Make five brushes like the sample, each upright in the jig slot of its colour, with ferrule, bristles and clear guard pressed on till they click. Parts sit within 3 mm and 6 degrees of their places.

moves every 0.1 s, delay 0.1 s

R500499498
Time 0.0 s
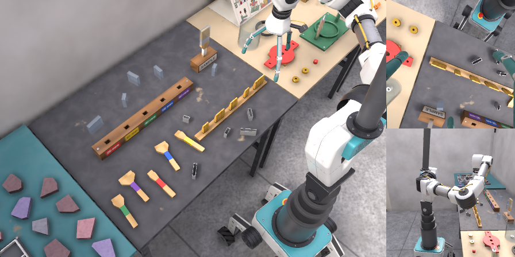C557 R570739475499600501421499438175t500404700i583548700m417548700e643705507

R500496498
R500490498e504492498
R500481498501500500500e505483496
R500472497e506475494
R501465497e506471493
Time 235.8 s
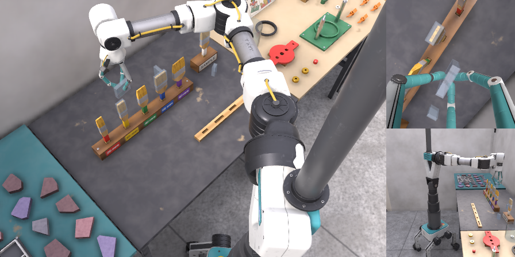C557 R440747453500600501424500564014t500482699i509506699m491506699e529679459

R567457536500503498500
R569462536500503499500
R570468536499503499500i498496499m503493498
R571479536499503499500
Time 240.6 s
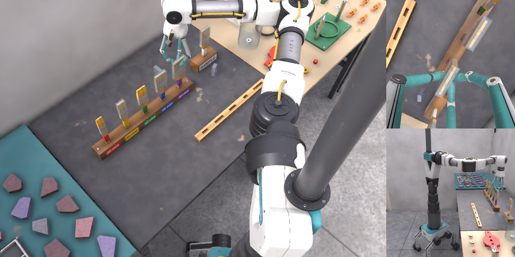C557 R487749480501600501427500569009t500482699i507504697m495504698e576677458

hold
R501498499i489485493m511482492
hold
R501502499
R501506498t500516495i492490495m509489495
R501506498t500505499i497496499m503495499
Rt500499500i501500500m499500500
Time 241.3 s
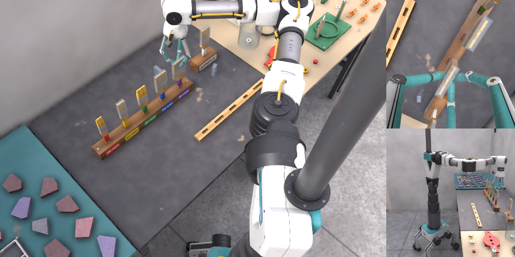C557 R487750480501600501427500569010t500482699i507504698m494505698e576677458

Rt500499500i501500500m499500500
Rt500499500i502501500m498501500
Rt500499500i502501500m498501500
Rt500495500i507504500m493503500
Rt500494500i509505501m489505501
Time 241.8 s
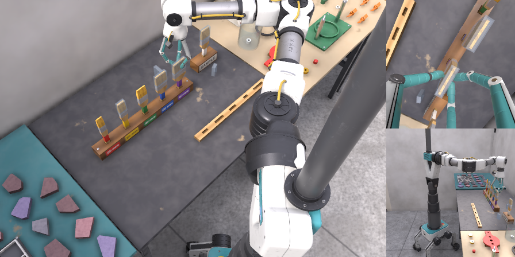C557 R487750480501600501427500569016t500478699i509506698m492506698e576677458

Rt500496500i508504501
Rt500501500m494503501
R501496499t500501500i505503501m495503501
R502480500t500501500m496502500
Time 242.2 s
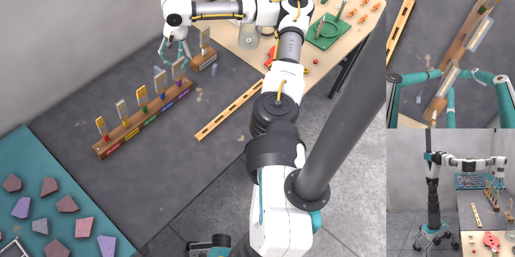C557 R487750480501600501427500569032t500474699i518510699m482511699e576677458

R505461503500501500500
R515445509500502500500
R527443517500503500500e513501496
R540468526500503500500e522505493
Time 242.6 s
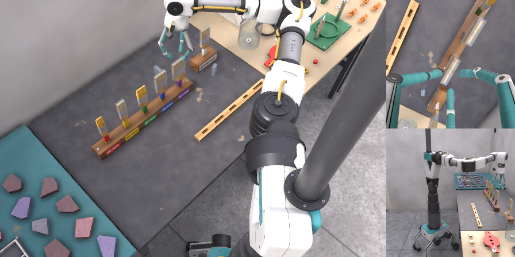C557 R489739482501600501428500569037t500475699i522513700m478513699e577676458

R548500532500503500500
R551532534500503500500
R550550534500504500500
R548559532501504500500
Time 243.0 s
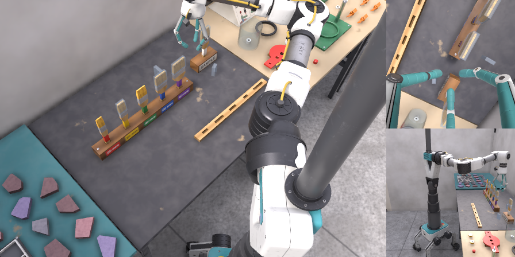C557 R504739492501600501431500572038t500475699i522513700m478513699e586678455

R547563531501504500500e521503490
R544563528501503500500e514505493
R540561525501503500500e511507494
R531555518
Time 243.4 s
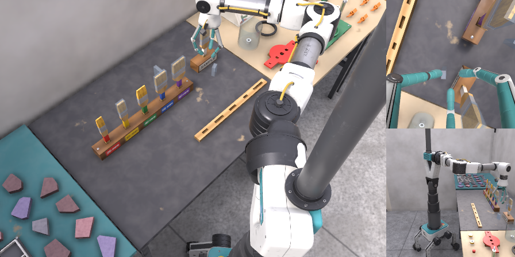C557 R519760502501600501434500575038t500475699i522513700m478513699e594678451

R521546512501502500500
R511530506
R505515502
hold
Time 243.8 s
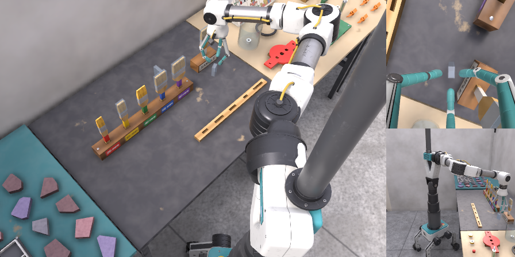C557 R525774507501600501435500576038t500475699i522513700m478513699e595679450

hold
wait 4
R499498498
hold
hold
